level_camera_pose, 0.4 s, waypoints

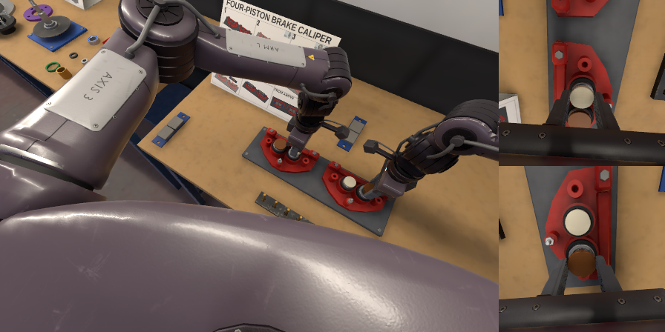R 348 561 194, 0 100 0, 55 0 84, 39. L 147 560 326, 0 100 0, -55 0 -83, 33. Base. Camera 652, 0 90 43, 100 0 0
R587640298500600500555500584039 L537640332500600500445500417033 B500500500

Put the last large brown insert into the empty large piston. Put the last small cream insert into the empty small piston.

R586640299500600500555500584030 L536640332500600500445500417025
